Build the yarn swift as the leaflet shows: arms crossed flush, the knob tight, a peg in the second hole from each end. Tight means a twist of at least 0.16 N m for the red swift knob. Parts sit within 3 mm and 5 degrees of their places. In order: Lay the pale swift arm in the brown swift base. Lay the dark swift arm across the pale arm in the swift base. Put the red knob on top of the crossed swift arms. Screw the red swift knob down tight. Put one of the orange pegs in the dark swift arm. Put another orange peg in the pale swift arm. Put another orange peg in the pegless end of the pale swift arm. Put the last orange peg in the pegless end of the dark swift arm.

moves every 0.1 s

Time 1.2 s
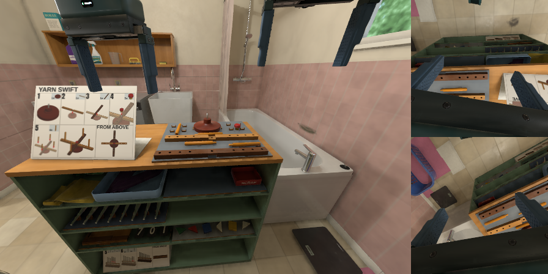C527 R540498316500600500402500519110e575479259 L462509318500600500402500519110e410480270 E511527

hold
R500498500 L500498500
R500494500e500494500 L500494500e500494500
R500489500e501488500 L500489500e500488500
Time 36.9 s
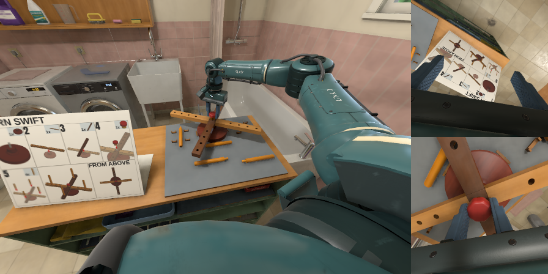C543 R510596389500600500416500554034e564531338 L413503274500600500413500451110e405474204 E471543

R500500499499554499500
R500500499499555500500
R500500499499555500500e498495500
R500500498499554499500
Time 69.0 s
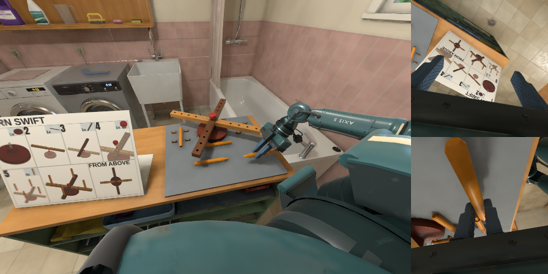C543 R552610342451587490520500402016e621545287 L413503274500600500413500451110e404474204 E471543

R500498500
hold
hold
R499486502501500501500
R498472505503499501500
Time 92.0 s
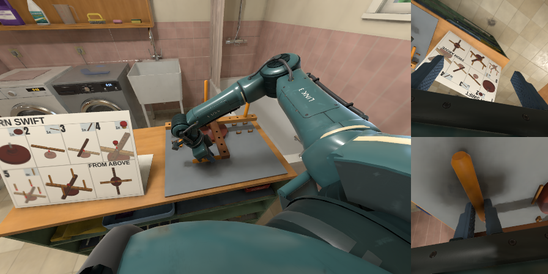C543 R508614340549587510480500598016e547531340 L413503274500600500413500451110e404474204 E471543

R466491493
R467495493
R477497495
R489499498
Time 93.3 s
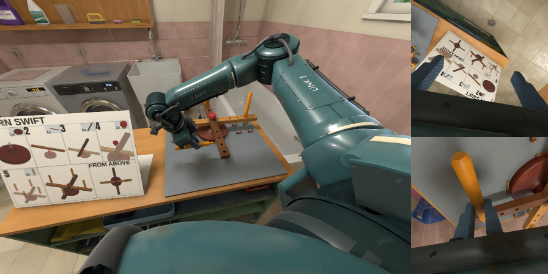C543 R493593342541588524479484596016e540520338 L413503274500600500413500451110e404474204 E471543

R485481526516497509500
R484485527516497510500
R485489525514497509500
R486491523513500510500e501494498
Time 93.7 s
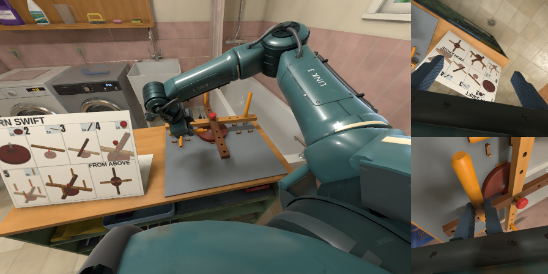C543 R486587352529585544479461590016e542516337 L413503274500600500413500451110e404474204 E471543

R491495515513516515500e501497499
R497498505513532521500
R500500500512540524500
R500501500512542525500
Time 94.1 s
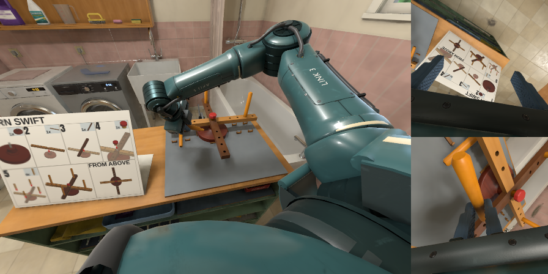C543 R484585356524583550524445580016e542516337 L413503274500600500413500451110e405474204 E471543

R500501500512542525500
R500500500512543526500
R500500500512543526500
R499500501512539524500e501503501
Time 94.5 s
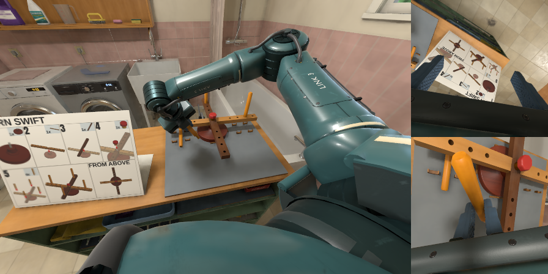C543 R484585356524584550580455538016e543520338 L413503274500600500413500451110e405474204 E471543

R494498509512525519500
R489495518512508513500
R485495525512499511500
R484495527513496511500
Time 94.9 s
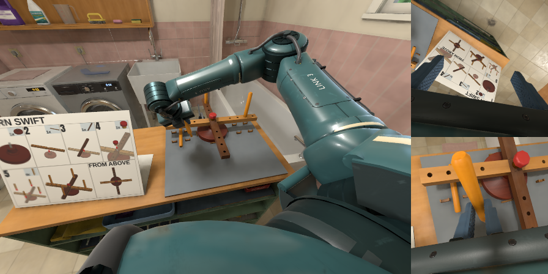C543 R480584363516579559595471514016e544520338 L413503274500600500413500451110e405474204 E471543

R483496527513496511500
R483497526513496511500
R484497525513496512500
R485498523513496512500
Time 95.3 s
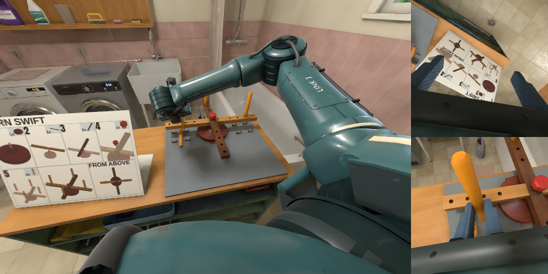C543 R474583372503570571597482514016e545522338 L413503274500600500413500451110e405474204 E471543

R487499521513496512500e502506501
R488501518512496512500
R491502513510496510500
R495505507507497508500
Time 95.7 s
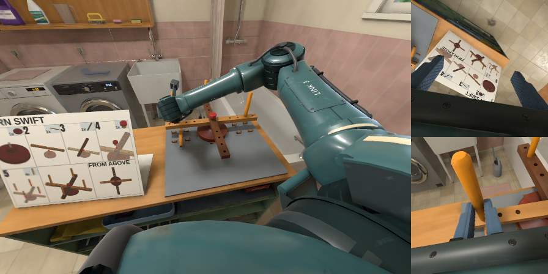C543 R468582381486554583598497518016e546525339 L413503274500600500413500451110e405474204 E471543

R497504502504498504500
hold
hold
R501501500500500500500
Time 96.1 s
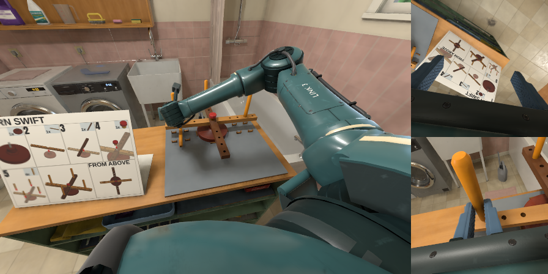C543 R467583382483550585598500520016e546527339 L413503274500600500413500451110e405474204 E471543

hold
hold
hold
R499500501
R498501502
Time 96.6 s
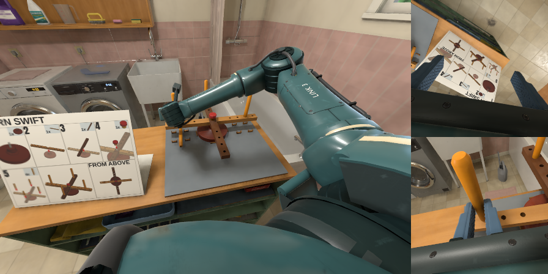C543 R467583382483550585598500520016e547527339 L413503274500600500413500451110e405474204 E471543

R498503502
R500505501
R501505500
R502504500
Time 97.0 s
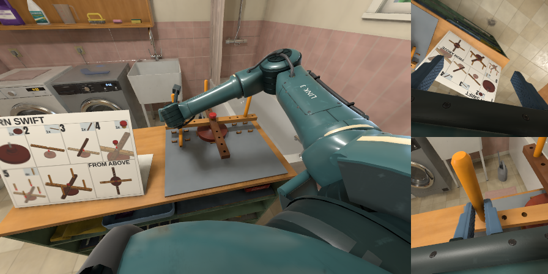C543 R467585383483550585598500520016e546528339 L413503274500600500413500451110e405474204 E471543

R501503500
R500503500
R500504500
R500506500
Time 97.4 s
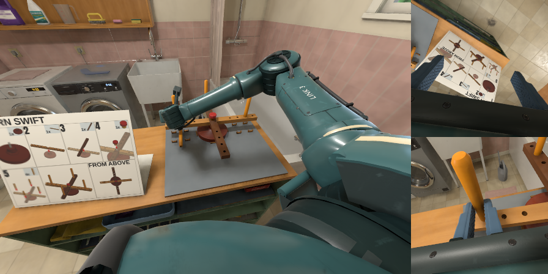C543 R467587383483550585598500520016e546529339 L413503274500600500413500451110e405474204 E471543

R500507500
R500506500
R500504500
R500501500
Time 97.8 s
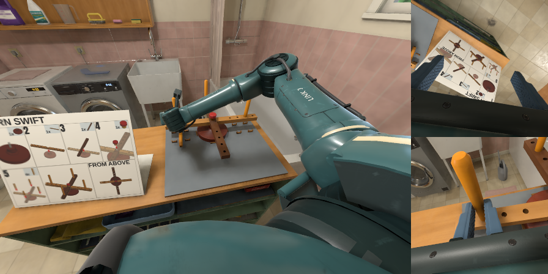C543 R467589383483550585598500520016e546531340 L413503274500600500413500451110e405474204 E471543

R500499500
hold
hold
hold
R500498500
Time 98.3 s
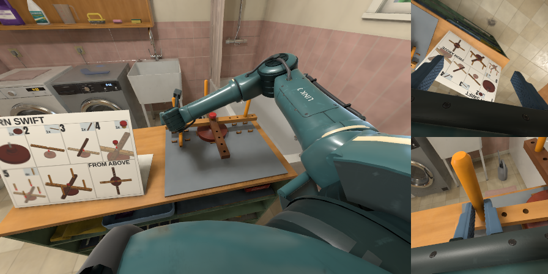C543 R467589383483550585598500520016e546530340 L413503274500600500413500451110e405474204 E471543

R500497500
hold
hold
hold
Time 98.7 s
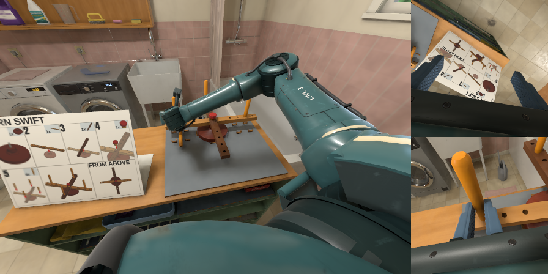C543 R467588383483550585598500520016e546530340 L413503274500600500413500451110e405474204 E471543

R500500500500500501518
hold
hold
hold
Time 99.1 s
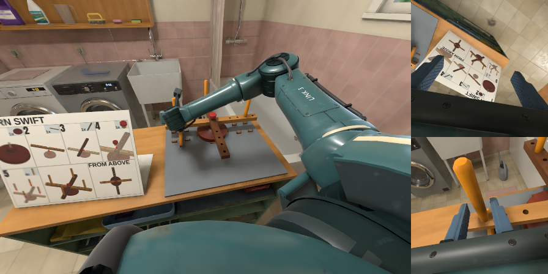C543 R467588383482550585598501520034e546530340 L413503274500600500413500451110e405474204 E471543

R501495493
R504486481e504489499
R506481476497501499500e504484498
R505485480491503498500
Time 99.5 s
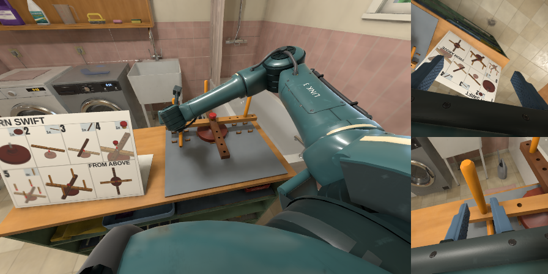C543 R469583375483553583598501519034e547527339 L413503274500600500413500451110e404474204 E471543

R503502487486504497500
R502525490484504497500
R501546492486503497500
R501555496492502498500e488523502
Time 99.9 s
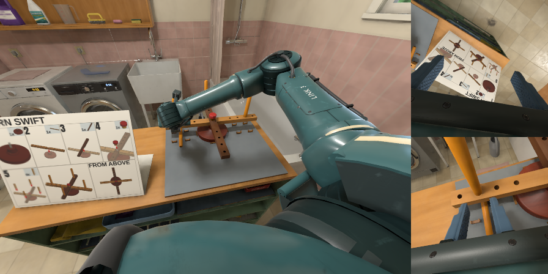C543 R470595372490569572599500514034e546529339 L413503274500600500413500451110e404474204 E471543

R500554498496501499500
R500544499498500500500
R500528500
R500513500
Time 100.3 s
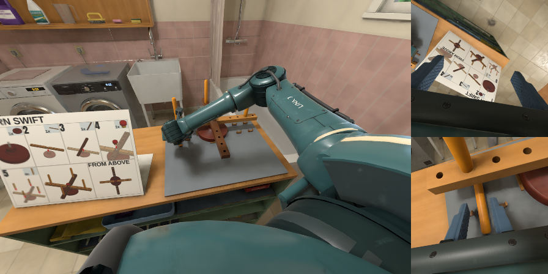C543 R470610371490571570599500514034e542537340 L413502274500600500413500451110e405474204 E471543

R500503500
hold
hold
R500507508
R498514516
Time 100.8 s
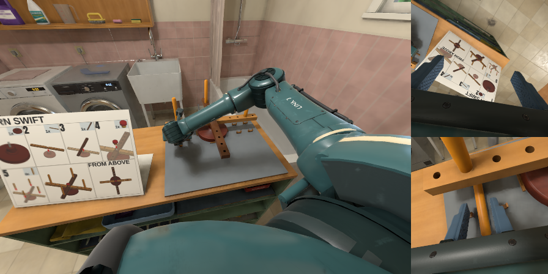C543 R470611372490571570599500514034e542539340 L413502274500600500413500451110e405474204 E471543

R498518519
R498516517
R499510510
R499503503
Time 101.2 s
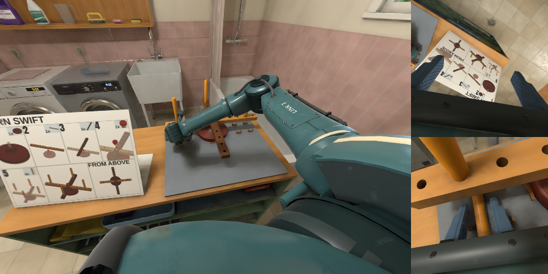C543 R469618379490571570599500514034e540543339 L413502274500600500413500451110e405474204 E471543

hold
hold
hold
R500500500500500500473
hold
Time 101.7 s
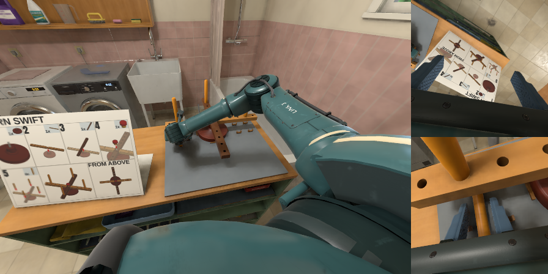C543 R469618379490571570599500514033e540543339 L413502274500600500413500451110e405474204 E471543

hold
hold
hold
hold
R500498499
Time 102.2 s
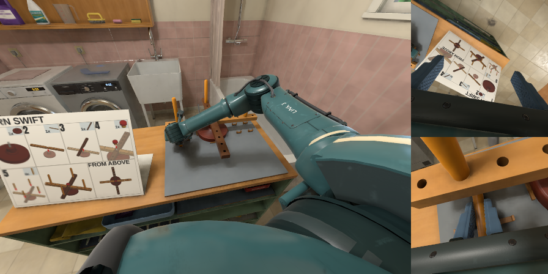C543 R469618379490571570599500514016e540543339 L413502274500600500413500451110e405474204 E471543

R501490495
R502481488e505485501
R505482471e506485501
R507490456e503491501
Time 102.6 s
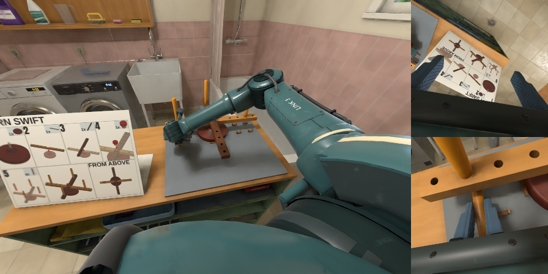C543 R470612373490571570599500514016e542539340 L413503274500600500413500451110e405474204 E471543

R507496453
R506497460
R504498475
hold
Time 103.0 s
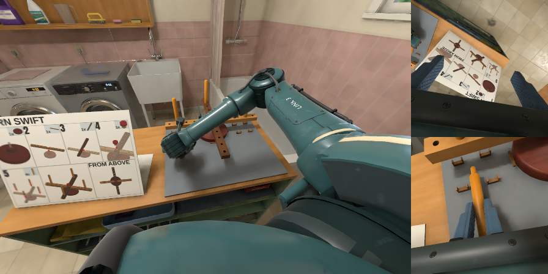C543 R472611357490570570599500514016e542539340 L413503274500600500413500451110e405474204 E471543

R500500499
hold
R500498500
R500485499499500500500
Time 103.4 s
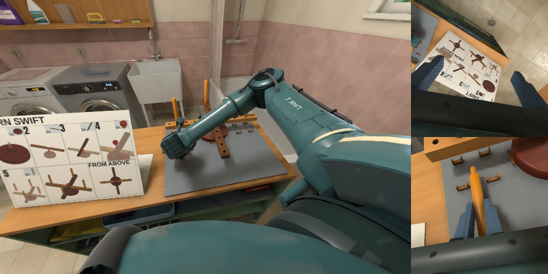C543 R472610357490571570599500514016e542539340 L413503274500600500413500451110e405474204 E471543

R500470499497500502500
R503459499493501505500e523476500
R506457499488502507500e530474498
R509463499485503509500
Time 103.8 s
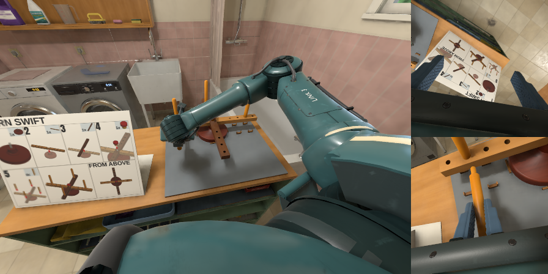C543 R473596356487576563599507512016e550530340 L413503274500600500413500451110e404474204 E471543

R512473498484503509500
R514480497483504509500
R516485497483504509500
R517489497483504508500
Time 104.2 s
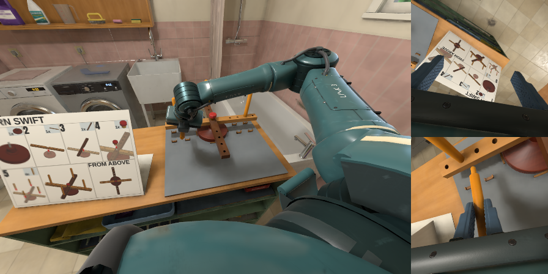C543 R478587355480586547598520505016e565527337 L413502274500600500413500451110e405474204 E471543

R518490497483504507500
R518492496483505507500
R520493496482505507500
R521495496482505506500
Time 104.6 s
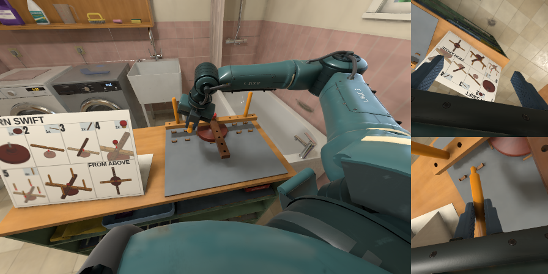C543 R487583353471593524594532490016e578529334 L413503274500600500413500451110e405474204 E471543

R521495497482505505500
R520496497482505504500
R521497496481504503500
R521497496482504503500
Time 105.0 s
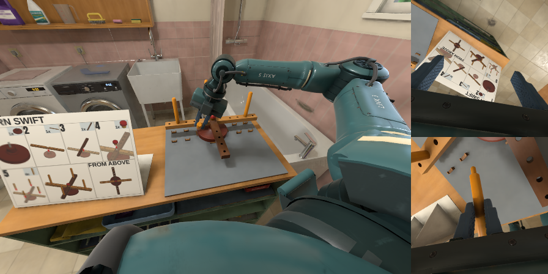C543 R495581352466594501591533475016e586531330 L413503274500600500413500451110e405474204 E471543

R522497496482505503500
R521498496481505502500
R520498496481505501500
R520499496481504500500e506501496
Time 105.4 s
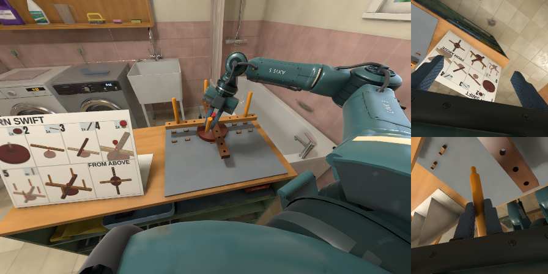C543 R504580350462590479588528461016e592534326 L413502274500600500413500451110e405474204 E471543

R519499496481504500500
R518498497481504500500
R517499497481504499500
R515500497482503499500
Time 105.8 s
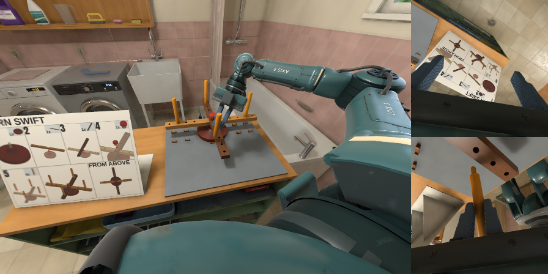C543 R512579349460581458585515450016e593535326 L413503274500600500413500451110e405474204 E471543

R513502497482503498500
R509504497484502498500
R506505498488501498500
R503503499494501499500
